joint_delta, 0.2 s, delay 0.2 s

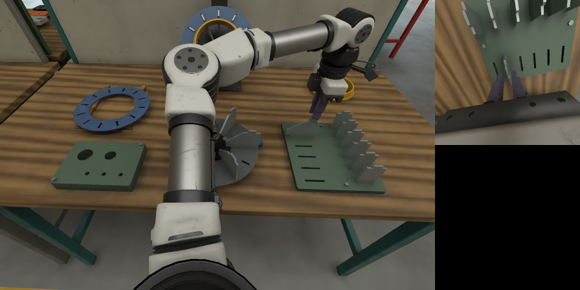R joints 5 109 91 79 71 93 24, 645 -418 112, 0 0 -100, -95 31 0, 18. Torso joints 550. Base. Camera 247 -21 501, 66 -18 -73, -26 -97 0

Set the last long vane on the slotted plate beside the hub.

R497497501506503493493500
